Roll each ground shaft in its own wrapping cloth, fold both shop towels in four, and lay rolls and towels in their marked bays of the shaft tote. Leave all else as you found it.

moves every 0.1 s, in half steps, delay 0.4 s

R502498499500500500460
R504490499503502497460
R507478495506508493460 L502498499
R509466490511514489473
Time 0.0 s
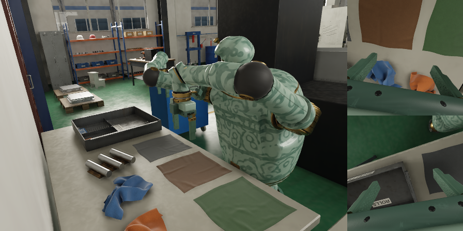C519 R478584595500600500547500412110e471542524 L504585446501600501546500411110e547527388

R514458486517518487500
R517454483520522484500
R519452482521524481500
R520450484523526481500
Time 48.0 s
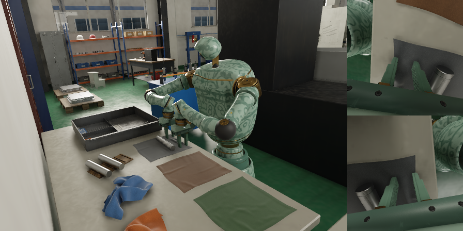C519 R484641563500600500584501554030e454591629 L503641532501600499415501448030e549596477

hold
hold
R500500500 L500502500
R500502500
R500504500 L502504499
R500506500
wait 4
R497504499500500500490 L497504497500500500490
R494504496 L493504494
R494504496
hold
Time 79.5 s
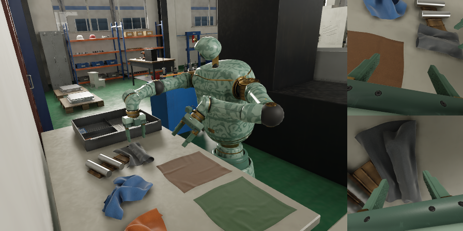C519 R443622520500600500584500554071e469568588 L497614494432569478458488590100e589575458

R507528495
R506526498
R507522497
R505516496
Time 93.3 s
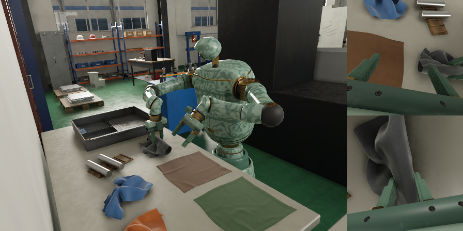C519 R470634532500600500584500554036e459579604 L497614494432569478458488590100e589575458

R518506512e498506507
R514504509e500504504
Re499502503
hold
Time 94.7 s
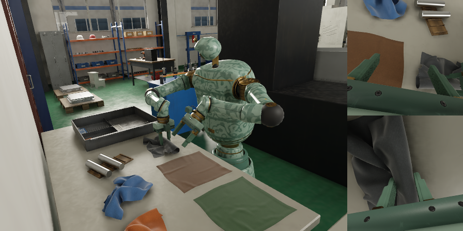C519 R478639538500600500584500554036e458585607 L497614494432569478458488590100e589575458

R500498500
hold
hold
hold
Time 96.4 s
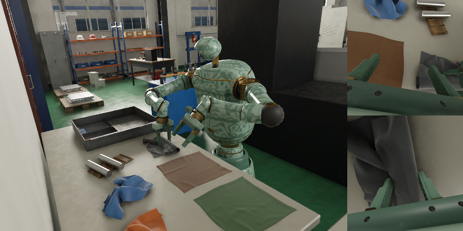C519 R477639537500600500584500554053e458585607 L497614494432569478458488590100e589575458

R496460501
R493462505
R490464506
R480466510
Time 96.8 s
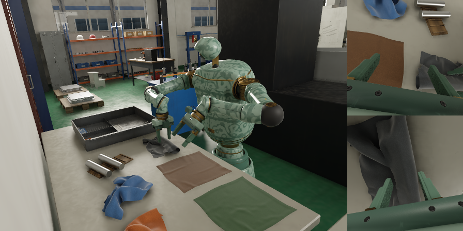C519 R477632537500600500584500554053e458581607 L497614494432569478458488590100e589575458

R473468513
R465470516
R462472517
R463478516
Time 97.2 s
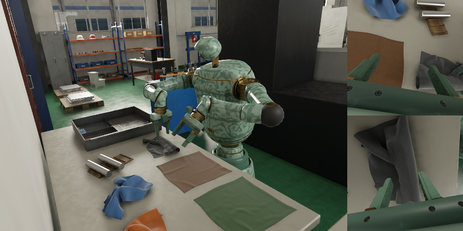C519 R475625538500600500584500554053e457576607 L497614494431569478458488590100e589575458

R467482515
R473488513
R480490510
R490494506
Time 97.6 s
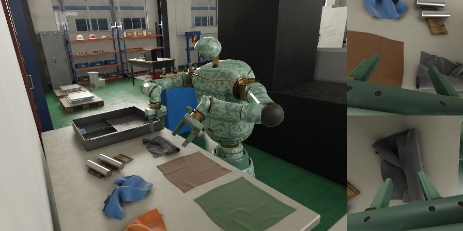C519 R468619541500600500584500554053e455572611 L497614494431569478458488590100e589575458

hold
R500500500
hold
R500500500500500500460 L498500501500500500460
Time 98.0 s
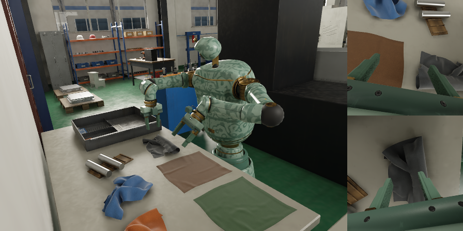C519 R463616544500600500584500554053e453569615 L497614494432569478458488590100e589575458

R494502502500500500460 L493500503500500496460
R487504501500500500460 L485502506503498490460
R480508499500500500479 L476504509505498485460
R476510499 L469504510507498480460
R472512500 L466506511508498476476
R472514500 L465508514510496475500
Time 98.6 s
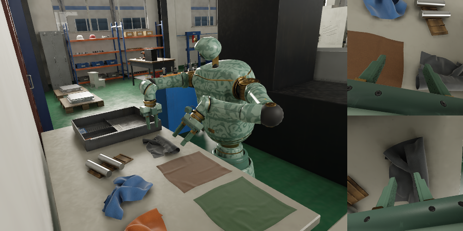C519 R462617544500600500584500554021e453569615 L497614494432570478458488590062e588575458

R472516500 L465510514510496475500
R476516499 L465510514510496475500
R478518498 L465510516509496473500
R478520500 L468512517509498473500
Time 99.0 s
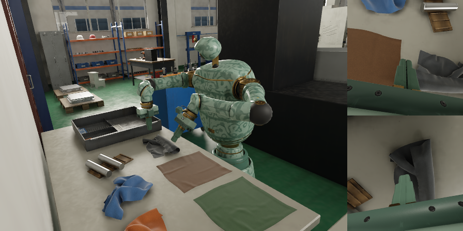C519 R457619543501600500584499554000e453570615 L490615496443580480455490589000e577573460

R483520500 L470512516510498475500
R485518501 L470514516510496475500
R487518501 L467518519508498477500
R487522501 L463524521509500479500
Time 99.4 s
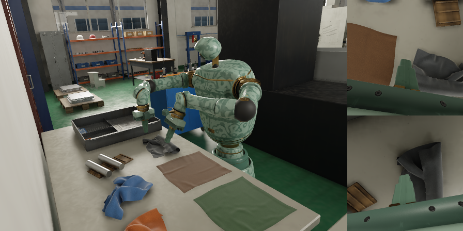C519 R452623543501600500584499554000e453572615 L483618499460590485451493587000e563570464

R491524499 L463536521509500479500
R491524499498500501500 L467544521507498480500
R494528500 L475550518507498480500
R496532501 L484550515507500480500
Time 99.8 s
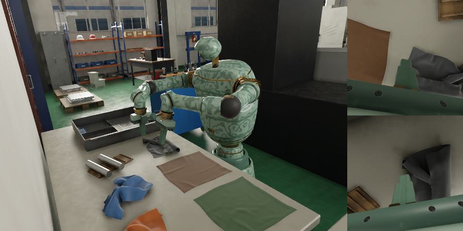C519 R448627543501600500584499554000e454574615 L476621503478597490448497586000e550568470

R500532500 L492546507504500488500
R500530500 L497538503502500495500
R503528501 L501530502
R500522500 L501520502
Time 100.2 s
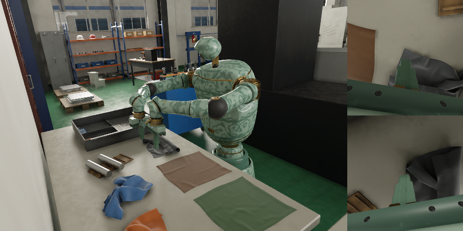C519 R446633543501600500584500554000e454577615 L469630507493600496447500585000e539572479

R501514502 L500510500
hold
hold
hold
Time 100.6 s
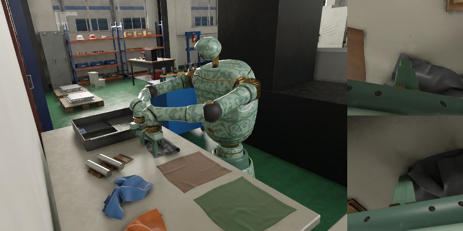C519 R446639543500600500584500554000e454581615 L468639508500600499448501585000e535577483

L502500499
R500500500 L502502499
R500502500 L501502502
L501502502
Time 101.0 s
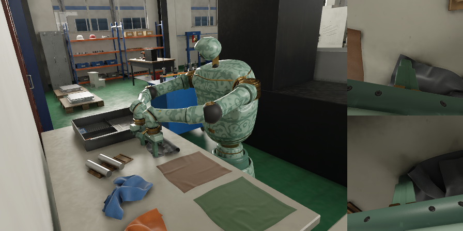C519 R446641543500600500584500554000e455582615 L468640508500600499448501585000e535578483

L501504502
hold
hold
R494502500 L497504497
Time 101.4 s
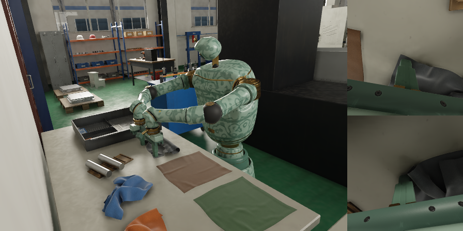C519 R446641543500600500584500554000e455582615 L468641508500600499448501585000e535579483

R487502501 L493504492
R482502503 L492504490
R482502503 L492504490
R481502501 L492504490
R481502501 L491504488
R481502501 L491504488
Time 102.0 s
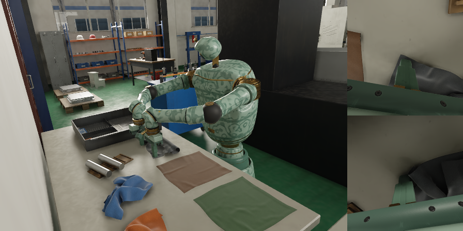C519 R444641543500600500584500554000e455582615 L467641507500600499448501585000e535579484

R482502503 L492504490
R482502503 L492504490
R482502503 L492504490
R481502501 L491504488
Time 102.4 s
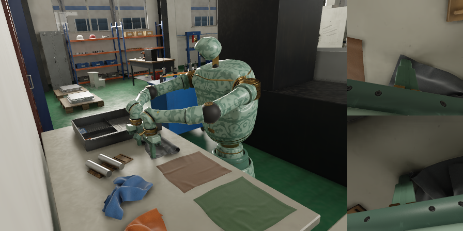C519 R440641543501600499584500554000e455582614 L465641505500600499448501585000e534579485

R483502500 L492504490
L495504493
R496502501
hold
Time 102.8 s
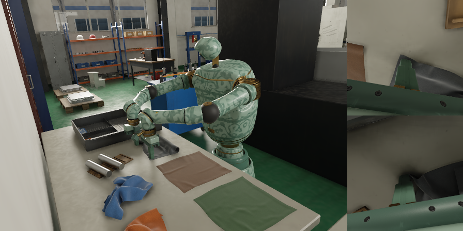C519 R437641544501600499584500554000e455581614 L463641503500600499448501585000e533579486

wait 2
R494502500 L496504495
R487502499 L493504492
R484502498 L490504491
R484502498 L492504490
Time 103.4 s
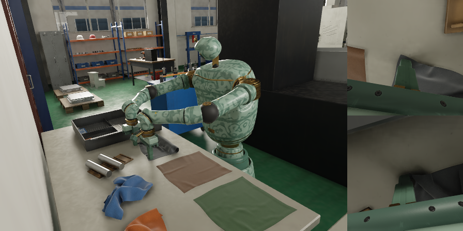C519 R435641544500600499584500554000e455581614 L462641502500600499448501585000e532579487

L495504493
hold
hold
R498490501500500500540 L502492499498500501540
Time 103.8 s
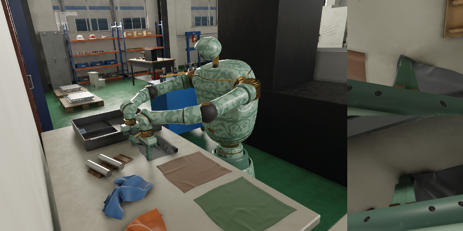C519 R432641544501600500584500554000e455581612 L460641501500600499447500585000e531579488

R498476501500500500540 L502478499498500501540
R500462500500500500540 L500464500497500503540
R503454503500500500540 L501456502495500508540
R504454509 L505456509491500514540
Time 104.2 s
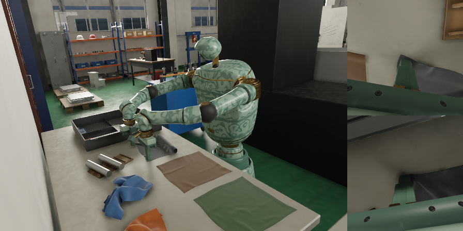C519 R431641544500600500584500554000e456581612 L460641500500600499447501585000e531580489

R504454516 L511458517486500520533
R507456523 L516460524485500523500
R507458529501500502500 L520464531486500525500e529472470
R508464531 L523468536486500525500
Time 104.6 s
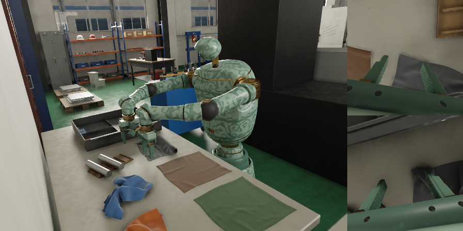C519 R431633544500600499584500554080e455577612 L460633500495600496447501585079e532576486

R510468532 L526474539485500523500
R509472529 L523484538485500523500
R507474525 L518490536483500524500
R510478520 L514494535483500524500
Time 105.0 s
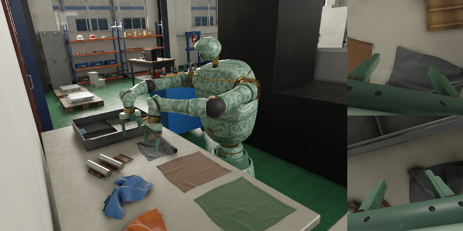C519 R432625549499600500584501554080e453572618 L463626506478596485447501585100e538571479

R509480518 L512496536485500523500
R509482518 L510498537485502523500
R511484517 L509498539484502525500
R510484515 L509500539484500525500
